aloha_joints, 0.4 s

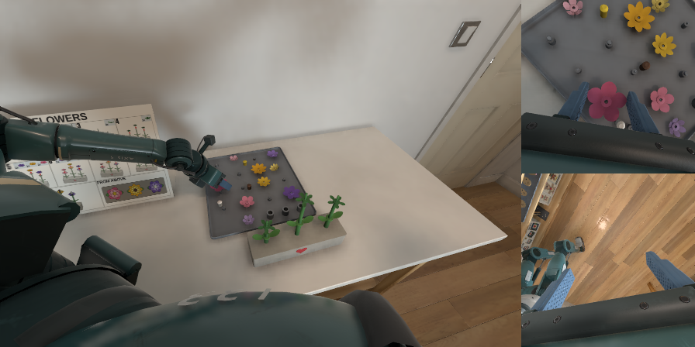R joints 121 1 82 108 59 87 70, 229 -542 1149, 0 0 -100, 0 -100 0, 110. L joints 91 77 -120 113 -122 38 39, 459 355 875, 49 -11 -87, -22 -98 0, 57. Torso joints 426. Base. Head 26 44. Camera 103 36 1358, 65 31 -70, 44 -90 0
[1.587, 1.345, -2.090, 1.966, -2.135, 0.662, 0.680, 0.52, 2.106, 0.015, 1.435, 1.878, 1.025, 1.520, 1.225, 1.00, 0.426, 0.000, 0.000, 0.000, 0.453, 0.770]

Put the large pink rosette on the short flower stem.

[1.640, 1.382, -2.069, 2.030, -2.013, 0.700, 0.481, 0.49, 2.106, 0.014, 1.435, 1.878, 1.025, 1.520, 1.226, 1.00, 0.426, 0.000, 0.000, 0.000, 0.451, 0.769]
